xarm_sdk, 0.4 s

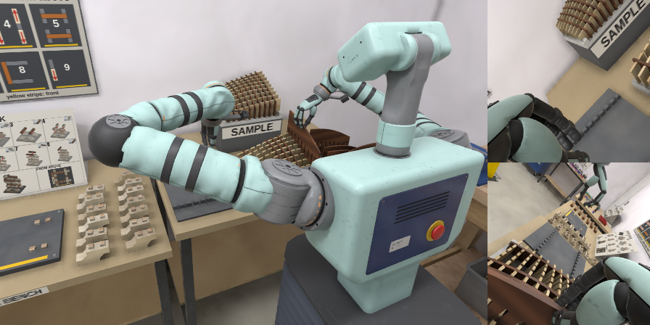R 524 -133 202, 1 8 -100, 9 99 8, 2, tips 12 31 104, 17 45 105, 3 47 105. L 461 242 221, 1 0 -100, -100 0 -1, 12, tips 13 -27 105, 18 -51 105, 3 -52 105. Base. Camera -317 493 658, 77 -36 -52, -40 -91 4
right.set_servo_cartesian([524.2, -132.8, 201.8, 175.6, 0.1, 174.8])
right.set_gripper_position(19)
right.move_thumb(11.7, 31.4, 104.1)
right.move_index(17.0, 44.9, 105.3)
right.move_middle(3.2, 46.8, 104.9)
left.set_servo_cartesian([461.3, 241.6, 221.1, -179.6, -0.1, -90.1])
left.set_gripper_position(125)
left.move_thumb(13.0, -27.1, 105.0)
left.move_index(18.3, -51.3, 105.0)
left.move_middle(3.1, -51.8, 105.2)
base.move(0.0, 0.0, 0.0)

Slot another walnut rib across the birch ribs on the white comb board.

right.set_servo_cartesian([523.9, -131.9, 192.9, 175.6, 0.1, 174.8])
right.set_gripper_position(0)
right.move_thumb(13.4, 41.4, 100.9)
right.move_index(17.1, 37.5, 102.7)
right.move_middle(3.4, 44.2, 103.6)
left.set_servo_cartesian([461.4, 241.7, 221.0, -179.6, 0.0, -90.1])
left.set_gripper_position(128)
left.move_thumb(13.1, -27.2, 105.0)
left.move_middle(3.0, -52.1, 105.5)
base.move(0.0, -0.2, 0.0)
